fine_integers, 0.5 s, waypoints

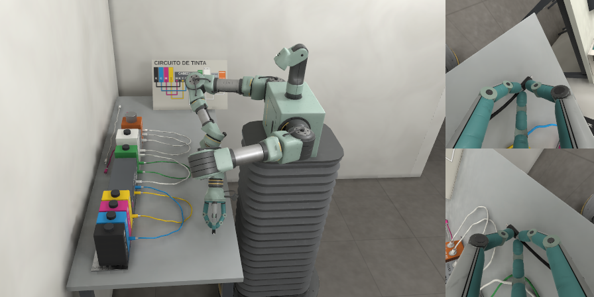R 346 -255 56, 9 -63 -77, -11 76 -64, 9, tips 0 -20 147, 9 1 144, -8 1 144. L 346 254 55, 7 64 -77, 9 76 64, 9, tips 0 20 147, 8 -1 144, -9 -1 144. Base. Camera 470 1367 1181, -11 -82 -56, -99 10 4
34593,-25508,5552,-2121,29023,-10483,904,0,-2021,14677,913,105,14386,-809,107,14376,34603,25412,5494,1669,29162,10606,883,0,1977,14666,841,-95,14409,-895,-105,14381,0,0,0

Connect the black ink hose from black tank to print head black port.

42337,-17585,9119,-7776,26732,-9717,613,-50,-1958,14649,-463,-316,13697,692,-369,13592,42337,30608,9089,7532,26941,9698,554,0,1956,14622,-620,277,13709,520,265,13682,-2,69,2
